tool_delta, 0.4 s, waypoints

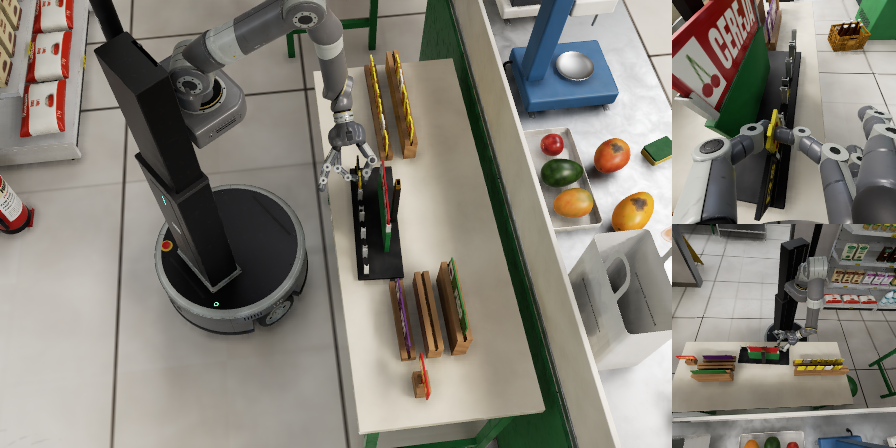R 38 1703 1100, 18 63 -75, -98 9 -16, 0, tips 0 -26 174, 30 103 172, 0 -4 165, -30 103 172. Base. Camera 1798, -1 87 49, 100 1 0

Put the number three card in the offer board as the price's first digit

R500500500500500500520t500482500i500500500m500506505r500500500 B500500500
